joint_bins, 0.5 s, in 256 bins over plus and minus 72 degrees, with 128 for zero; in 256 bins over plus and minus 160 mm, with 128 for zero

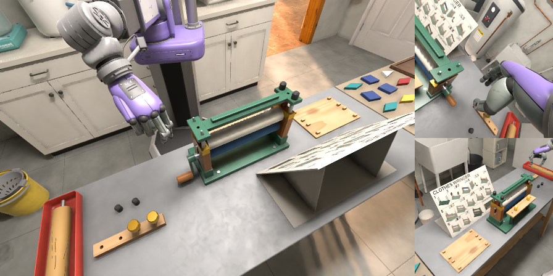R joints -2 100 97 25 -72 -43, 690 112 274, 0 1 -100, 73 69 1, 42, tips 15 19 122, 24 76 123, 6 76 123, -9 31 78, -18 32 70. Torso joints 654. Base. Camera 991 240 586, -65 -4 -76, 2 100 -7

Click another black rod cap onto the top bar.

140 115 149 133 136 116 115 128 128 128 128 128 128 128 128 128 128 128 128 128 128 128 128 128 128 128
